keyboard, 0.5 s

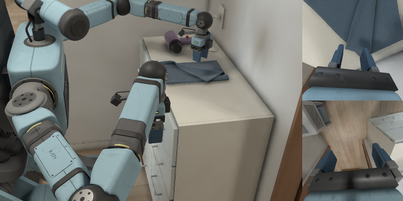R 13 647 838, 0 100 0, -18 0 98, 94. L 236 754 1509, -1 100 0, 64 0 77, 45. Camera 1729, 1 55 83, 100 -2 0

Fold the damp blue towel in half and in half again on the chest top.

L> a2 f48 e4
